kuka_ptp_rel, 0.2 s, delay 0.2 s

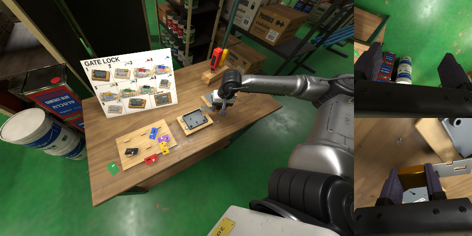R joints 114 88 -123 123 -94 82 -100, 363 -449 83, 0 0 -100, 71 71 0, 37. L joints 137 5 51 117 35 91 41, 46 519 444, 0 0 -100, 0 100 0, 94. Torso joints 307. Base. Head -39 58. Camera 213 -44 582, 41 -34 -85, -64 -77 0

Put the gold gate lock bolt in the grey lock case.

R: PTP_REL {A1 -1.38, A2 -4.19, A3 0.92, A4 -0.46, A5 0.75, A6 -1.59, A7 -8.03}
R: GRIP(23.9)
L: PTP_REL {A1 0.01, A2 -0.01, A3 -0.02, A4 0.05, A5 -0.04, A6 -0.03, A7 -0.04}
